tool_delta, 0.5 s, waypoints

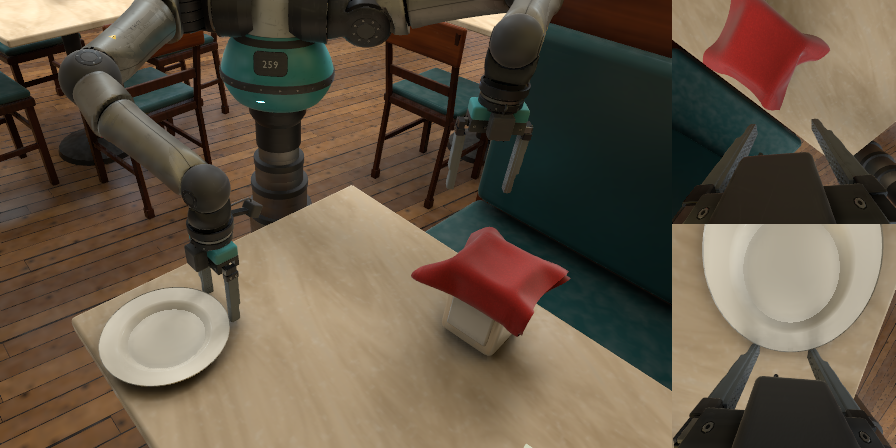R -165 652 609, 0 100 -1, -68 1 74, 70. L 254 453 699, 0 100 0, -100 0 5, 80. Camera 1429, 3 62 79, 100 -5 0

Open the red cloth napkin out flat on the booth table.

R496501487500500500499 L500500500
